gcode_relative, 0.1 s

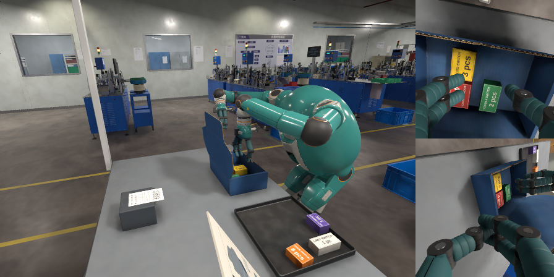R 484 -60 967, 7 74 -67, 6 66 74, 0, tips 0 2 141, 12 0 144, -12 0 144. L 462 215 910, 0 0 -100, -25 97 0, 51, tips 0 34 146, 12 -34 147, -12 -34 147. Base. Camera 752 1057 1304, -15 -93 -33, -99 17 -3

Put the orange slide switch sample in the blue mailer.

T2 G91 G1 X-1.8 Y20.4 Z1.7 A0.1 B0.2 C2.9 S51.6
